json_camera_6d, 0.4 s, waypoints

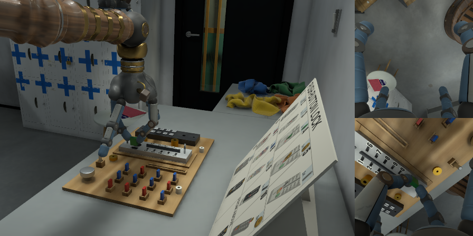R -119 49 825, -3 94 34, -92 -16 36, 17, tips 0 -18 179, 140 0 163, 0 19 179, -139 0 163. L -264 -355 1287, -3 94 35, -7 34 -94, 195, tips 0 110 179, 110 0 179, 0 -110 179, -110 0 179. Camera 402, 3 -94 -34
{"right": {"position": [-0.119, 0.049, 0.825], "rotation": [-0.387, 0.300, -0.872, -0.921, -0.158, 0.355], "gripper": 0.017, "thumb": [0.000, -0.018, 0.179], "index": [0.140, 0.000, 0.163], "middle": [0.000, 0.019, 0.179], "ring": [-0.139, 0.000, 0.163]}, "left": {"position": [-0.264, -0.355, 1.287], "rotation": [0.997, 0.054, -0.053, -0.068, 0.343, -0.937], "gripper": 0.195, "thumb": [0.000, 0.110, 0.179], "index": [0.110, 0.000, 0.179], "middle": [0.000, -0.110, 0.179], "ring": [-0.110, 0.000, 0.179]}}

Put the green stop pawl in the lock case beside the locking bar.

{"right": {"position": [-0.121, 0.054, 0.833], "rotation": [-0.358, 0.310, -0.881, -0.933, -0.149, 0.327], "gripper": 0.002, "thumb": [0.000, -0.017, 0.178], "index": [0.140, 0.000, 0.163], "middle": [0.000, 0.016, 0.178], "ring": [-0.140, 0.000, 0.163]}, "left": {"position": [-0.264, -0.355, 1.287], "rotation": [0.997, 0.053, -0.053, -0.068, 0.342, -0.937], "gripper": 0.195, "thumb": [0.000, 0.110, 0.179], "index": [0.110, 0.000, 0.179], "middle": [0.000, -0.110, 0.179], "ring": [-0.110, 0.000, 0.179]}}
